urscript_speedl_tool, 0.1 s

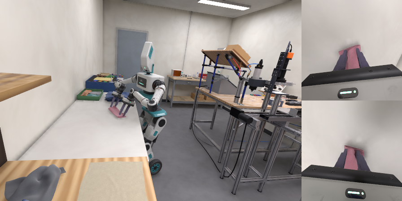R -375 603 1626, -32 91 -28, 78 42 46, 36. L -236 602 1428, -39 90 -16, -77 -42 -48, 36. Base. Camera 1455, 3 29 96, 100 -9 0

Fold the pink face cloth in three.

speedl(in_tool([0.005, 0.018, -0.039, -0.13, -0.01, 0.01]), a=5) # right
rq_move(183) # right
speedl(in_tool([0.003, -0.020, -0.039, 0.12, -0.06, 0.01]), a=5) # left
rq_move(182) # left
set_base([0.000, 0.000, 0.00])
